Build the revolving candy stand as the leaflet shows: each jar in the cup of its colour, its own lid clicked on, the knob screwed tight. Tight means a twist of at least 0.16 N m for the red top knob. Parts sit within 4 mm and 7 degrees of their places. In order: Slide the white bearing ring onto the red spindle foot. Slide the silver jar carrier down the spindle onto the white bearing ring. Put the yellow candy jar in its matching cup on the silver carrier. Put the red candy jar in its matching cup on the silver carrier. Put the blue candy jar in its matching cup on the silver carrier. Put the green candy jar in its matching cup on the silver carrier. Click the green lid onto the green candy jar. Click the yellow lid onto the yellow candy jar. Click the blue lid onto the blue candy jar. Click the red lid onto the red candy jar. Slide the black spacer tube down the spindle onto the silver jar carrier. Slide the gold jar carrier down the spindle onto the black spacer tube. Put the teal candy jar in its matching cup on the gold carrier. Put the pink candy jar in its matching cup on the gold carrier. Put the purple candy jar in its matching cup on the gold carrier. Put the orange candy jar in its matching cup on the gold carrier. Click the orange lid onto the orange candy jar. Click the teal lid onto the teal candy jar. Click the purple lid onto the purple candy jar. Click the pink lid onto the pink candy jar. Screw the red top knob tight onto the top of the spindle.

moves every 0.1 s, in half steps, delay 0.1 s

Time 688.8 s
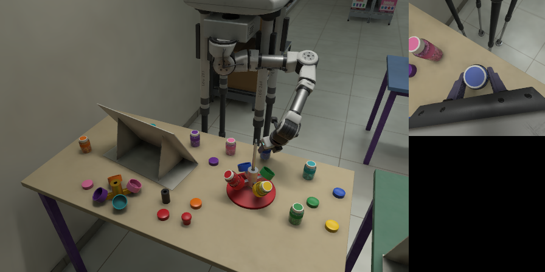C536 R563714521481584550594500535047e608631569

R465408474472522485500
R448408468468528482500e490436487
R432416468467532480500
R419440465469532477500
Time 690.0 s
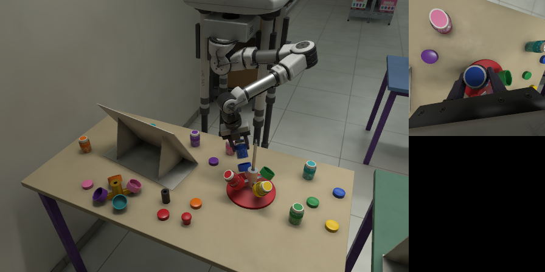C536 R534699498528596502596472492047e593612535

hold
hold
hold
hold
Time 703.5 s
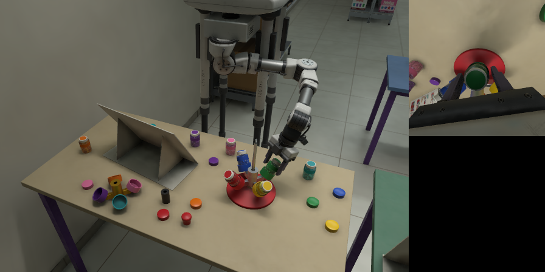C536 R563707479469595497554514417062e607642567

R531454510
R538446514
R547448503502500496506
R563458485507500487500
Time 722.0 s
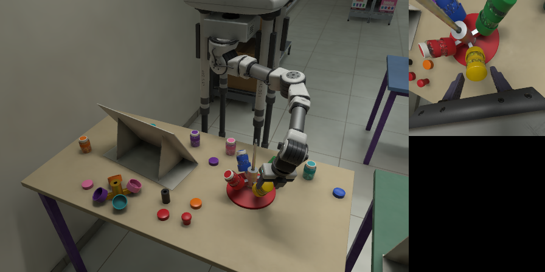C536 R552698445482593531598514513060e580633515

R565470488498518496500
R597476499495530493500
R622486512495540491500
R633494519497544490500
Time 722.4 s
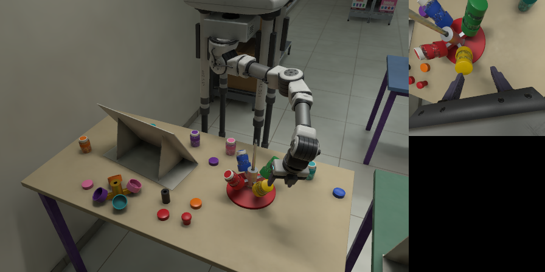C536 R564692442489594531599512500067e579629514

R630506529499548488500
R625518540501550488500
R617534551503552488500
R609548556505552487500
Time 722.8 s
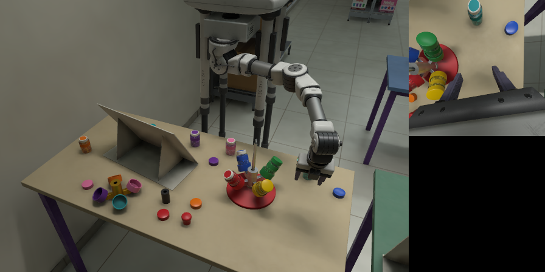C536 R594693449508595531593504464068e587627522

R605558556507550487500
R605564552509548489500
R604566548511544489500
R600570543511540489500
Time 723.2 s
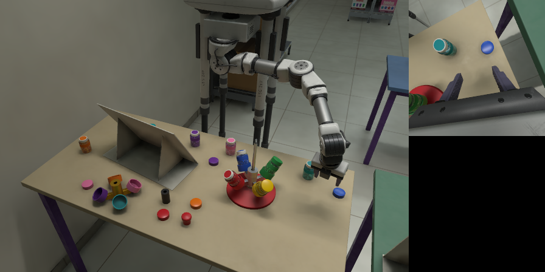C536 R613704458524592529578499437068e592629529

R578560531509532491500
R550544518507522495500
R525526509504512498500
R513518505
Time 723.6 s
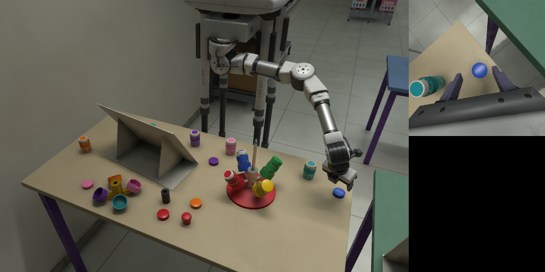C536 R629716465536589528561500421068e595634533

R506510503
hold
hold
hold
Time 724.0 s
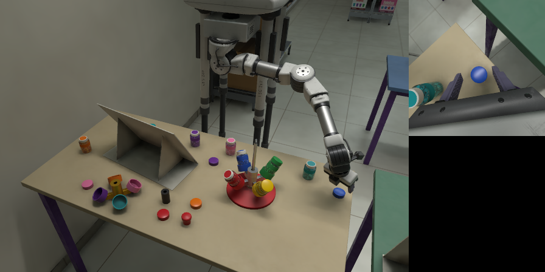C536 R631718466537588528560500420068e595635533

hold
R500520498
R500540498
R500548500
R500538500
R500526500
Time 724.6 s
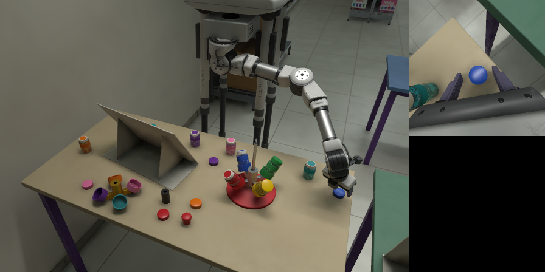C536 R631725466537588528560500420068e594640532

R500516500
hold
R500502500
hold
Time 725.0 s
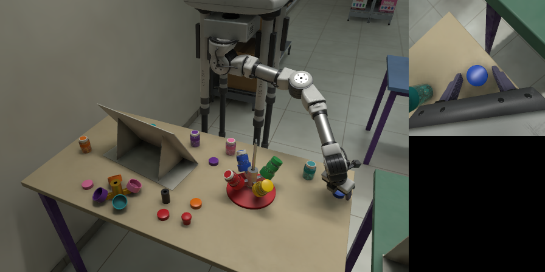C536 R631728466537588528560500420068e594641531

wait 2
R500500500500500500460
R500500500500500500460
R500500500500500500460
R500500500500500500460
R500500500500500500460
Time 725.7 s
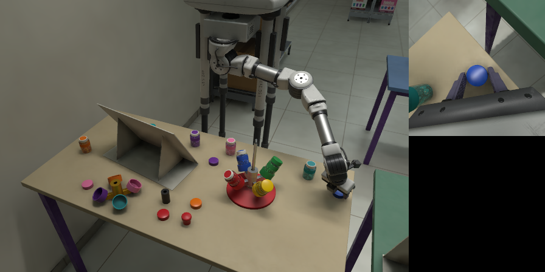C536 R631728466537588528560500420045e594641531

R500500500500500500490
R500490500500500500490
R502474500500500500490
R492456501498500500500
R470448505496496500500
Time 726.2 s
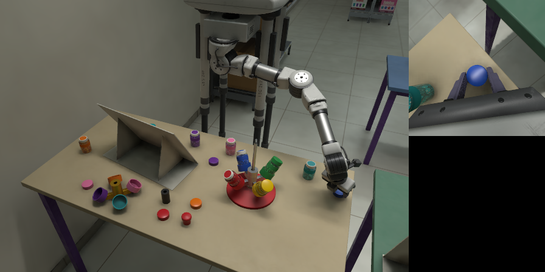C536 R631725465538588528559500420045e595638532

R443442509492492503500
R417436514489488505500
R399432516487486506500
R393430518485484506500e517454542
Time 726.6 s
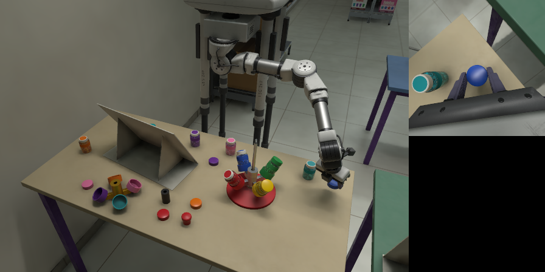C536 R621714467535590525563497422045e598630538

R393432516487482506500
R395434512487484508500
R408444509491486507500
R432458504493490505500
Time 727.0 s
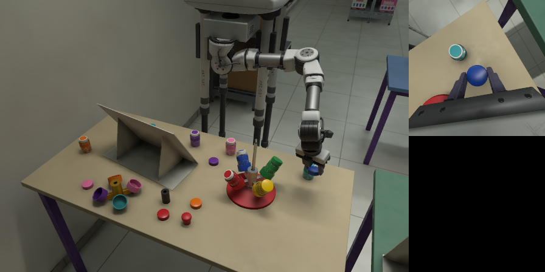C536 R597699471529594518572491431045e600619546

R460476501
R482490500
R494498499
hold
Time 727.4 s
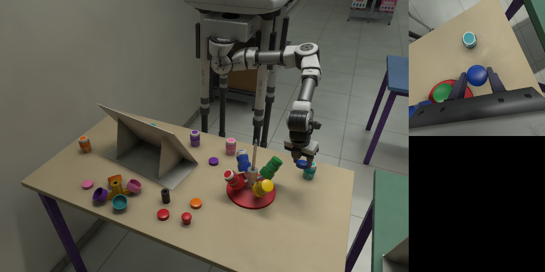C536 R590694471527595517574491434045e600617546

hold
B500498503
B498494510
B496486522
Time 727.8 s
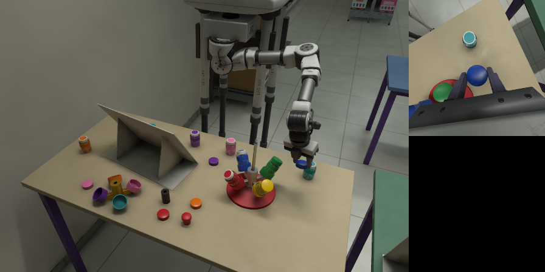C536 R590695471527595517575491434045e600618546

B495478534
B494471545
B492466554
B491462561
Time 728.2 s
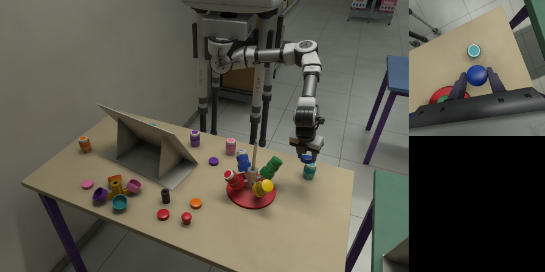C536 R599695483525595520581491442045e601618560

B491459566
B491457568
B491457568
B492459565
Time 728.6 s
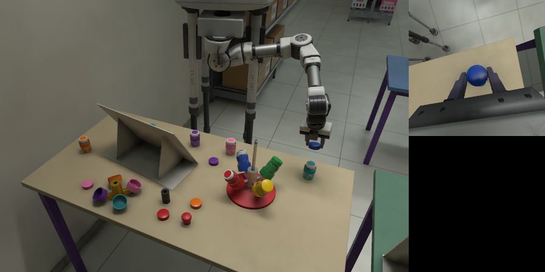C536 R611695503521595523589491456045e601618577

B492462561
B493466554
B494471546
B495478535
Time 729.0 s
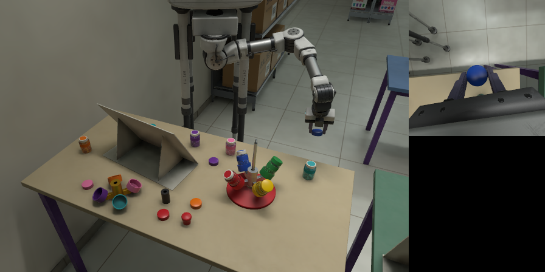C536 R619695526517595526596491472045e597618597

B496486523
B498493511
hold
hold
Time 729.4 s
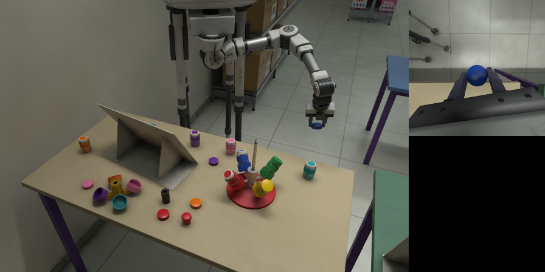C536 R622694536515595528597491479045e594618606

hold
hold
hold
hold
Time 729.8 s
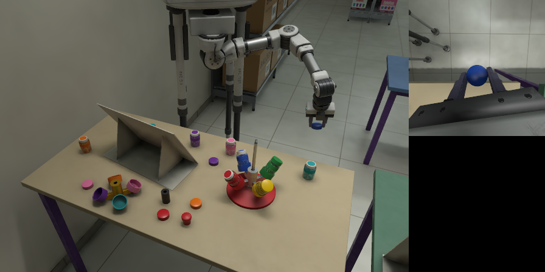C536 R622695536515595528597491479045e594618605

R481498492498498500500
R456498485494494501500
R425496475490490499500
R402496467488486499500
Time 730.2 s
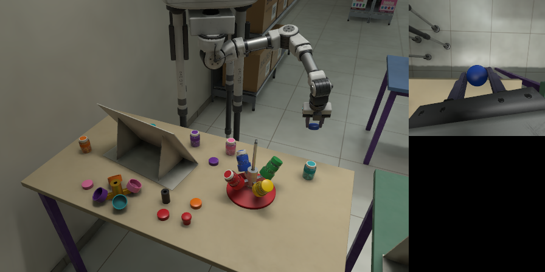C536 R616694534514596526598490482045e594617606

R387496463486484500500
R381500464484482502500
R379500460482480502500
R378500456480478502500
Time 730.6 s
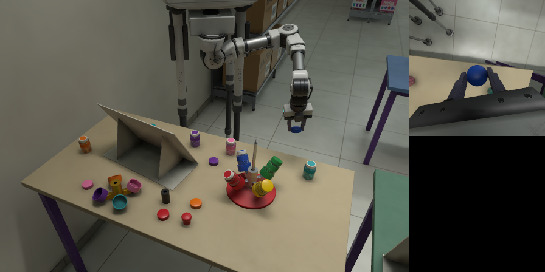C536 R590694526512598516599489497045e594616604

R382500453480478502500e505514471
R384500453480478504500e506518465
R385498449482478504500e507516453
R387494447482480504500
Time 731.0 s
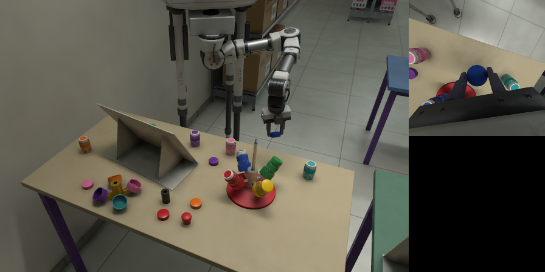C536 R569694518509599505599491512045e595618599

R389494446482480504500
R389492446483480506500
R393496448485482506500
R402502451487484506500
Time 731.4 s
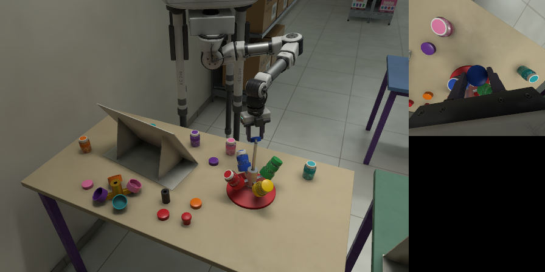C536 R546692507506600494596496526045e594620586

R429506462490488503500
R459508477492492503500
R482506488
R489504493
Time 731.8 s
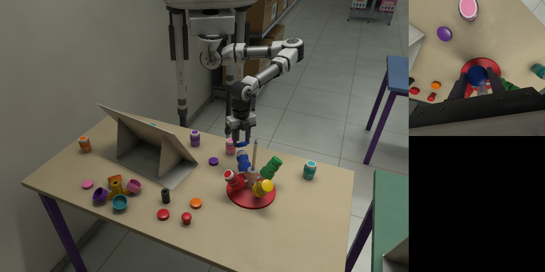C536 R533694500504599488594500534045e592622572

hold
hold
R500500500
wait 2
R500502498
R502506496
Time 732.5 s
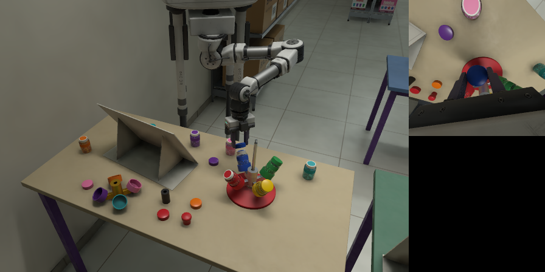C536 R532694500504599488594500534045e592622571

R502510496
R502510496
R503510494
R503510494
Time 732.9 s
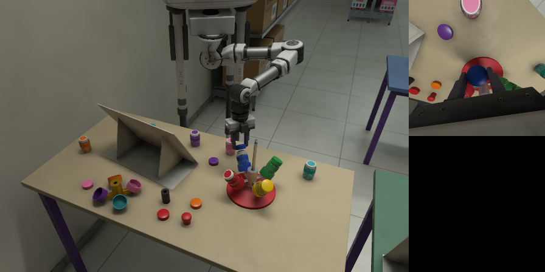C536 R533696499504599488594500534045e592623570

R503510494
R503510494
R503510494
R501510494
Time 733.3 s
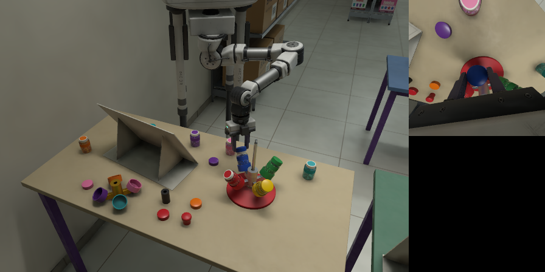C536 R533698498504599488594500534045e592624570

R501510494
R503510494
hold
R502506496
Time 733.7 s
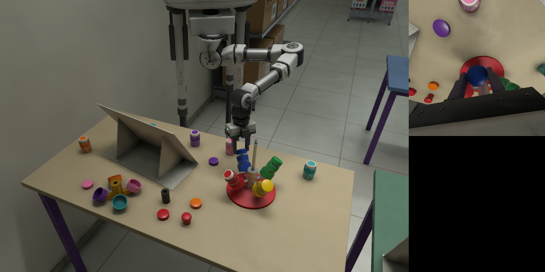C536 R533699497504599488594500534045e591625569

hold
hold
R500500500
hold
R500502500
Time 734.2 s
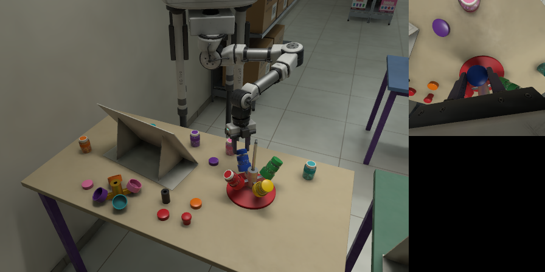C536 R534699497504599488594500534045e591625569

hold
R500500500
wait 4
R500500500500500500515
hold
hold
hold
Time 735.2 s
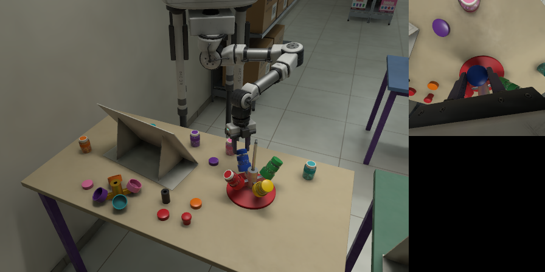C536 R534699497504599488594500534045e591625569

hold
hold
R498494504
R494478515
R486466518
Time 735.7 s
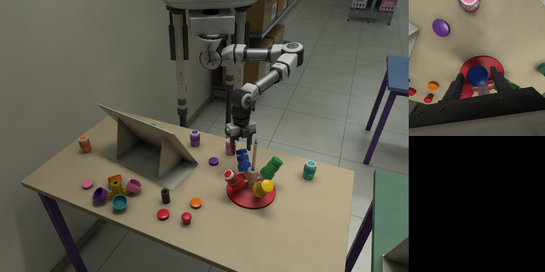C536 R533698497504599488594500534060e592624570

R473462511
R453466491502500500508
R421468465
R401474441504498502500
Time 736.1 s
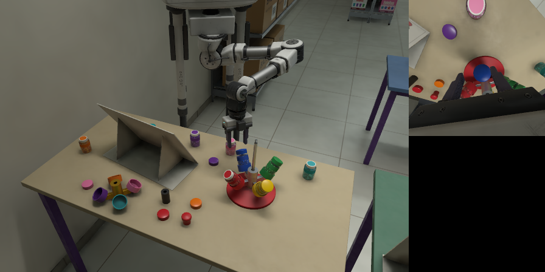C536 R528692499504599488594500534060e590621567

R389484426
R392500418504498502500
R399520413504500502500
R407538408504500504500
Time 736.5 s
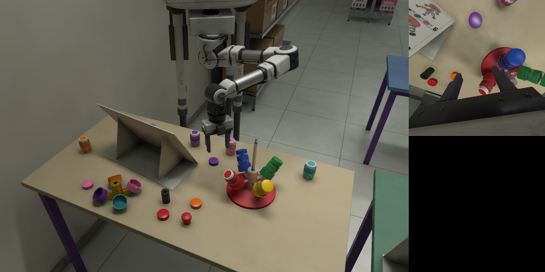C536 R504689483504600492594500535068e573620537

R413550407504500504500
R415556407
R413558409502498502500
R409558412502498502500
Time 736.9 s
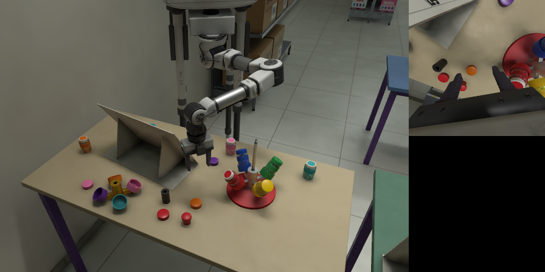C536 R488697467502600495594500535068e559626523

R407560412504500504500
R407558414502500504500
R410560420502498502500
R424554434
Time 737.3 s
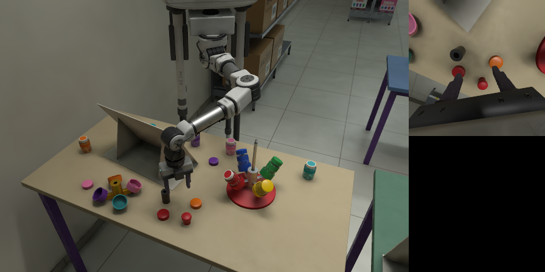C536 R467710448500600499593500536068e528638508

R451544455500500500500
R475530475
R490518485
R495512493
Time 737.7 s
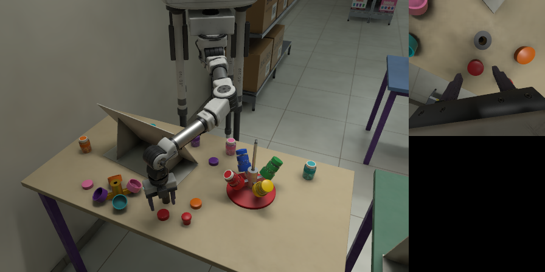C536 R457718440500600500593500537068e515643506

hold
hold
hold
hold
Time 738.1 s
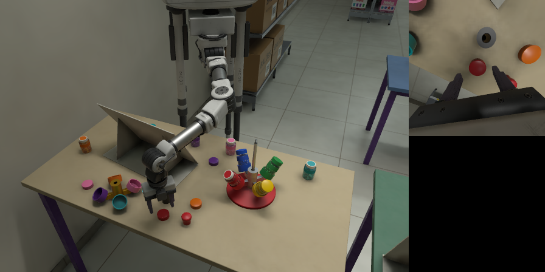C536 R456719439500600500593500536068e515643506

hold
R502520498
R502540498
R502548500
R500538500
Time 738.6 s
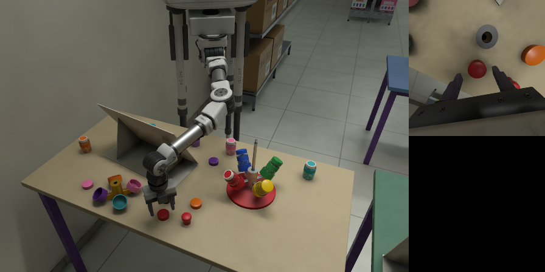C536 R457724439500600500593500536068e514645506

R500526502
R500518502
hold
hold
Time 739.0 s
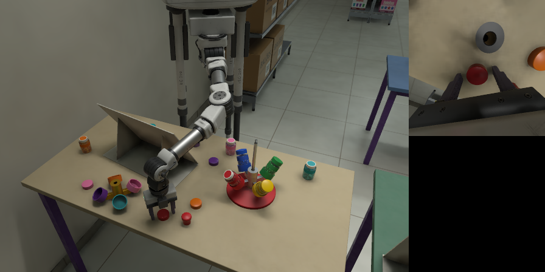C536 R457729439500600500593500536068e513648507

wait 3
R500500500500500502460
R500500500500500502460
R500500500500500500460
R500500500
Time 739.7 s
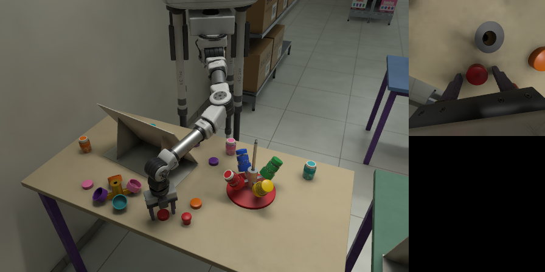C536 R457729439499600500593501537068e513649507

R500500500500500500460
R502500500500500500460
R500500500500500500490
R500500500500500500490
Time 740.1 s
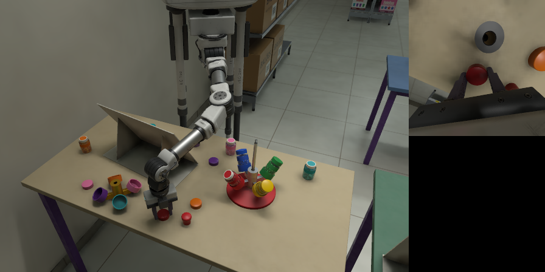C536 R457729439500600500593500536045e513649507

R500490500500500500490
R500472502
R511452507502500496500
R530442517505500489500
